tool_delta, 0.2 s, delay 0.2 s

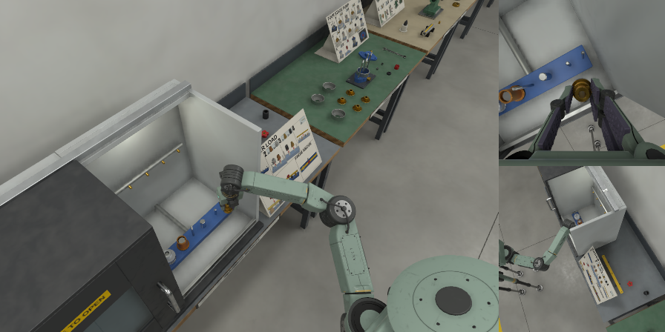R -85 1098 729, -11 97 22, 93 2 37, 28. Base. Camera 1283, 0 76 64, 100 0 0

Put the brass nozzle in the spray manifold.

R541465551495495512472
